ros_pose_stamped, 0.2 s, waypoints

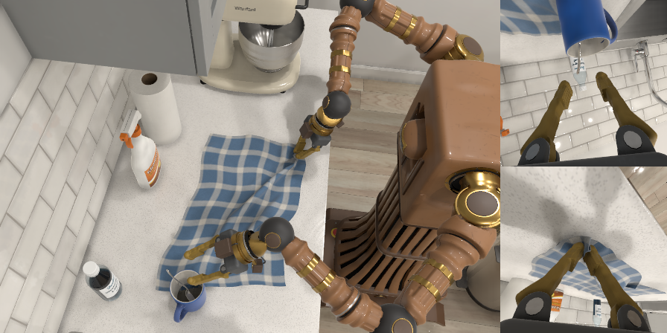R 436 7 24, 34 15 -93, -41 91 0, 2. L 649 430 160, 81 28 -51, -33 94 -1, 42. Camera 487 723 1118, 7 -51 -86, -99 -14 0
right_pose: {position: {x: 0.4362, y: 0.0072, z: 0.0239}, orientation: {x: -0.204, y: 0.960, z: 0.038, w: 0.187}}
right_gripper: {position: 0.0020}
left_pose: {position: {x: 0.6490, y: 0.4303, z: 0.1604}, orientation: {x: -0.148, y: 0.855, z: 0.079, w: 0.490}}
left_gripper: {position: 0.0418}

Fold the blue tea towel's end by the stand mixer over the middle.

right_pose: {position: {x: 0.4364, y: 0.0070, z: 0.0239}, orientation: {x: -0.204, y: 0.960, z: 0.038, w: 0.187}}
right_gripper: {position: 0.0046}
left_pose: {position: {x: 0.6349, y: 0.4104, z: 0.1560}, orientation: {x: -0.198, y: 0.884, z: 0.086, w: 0.415}}
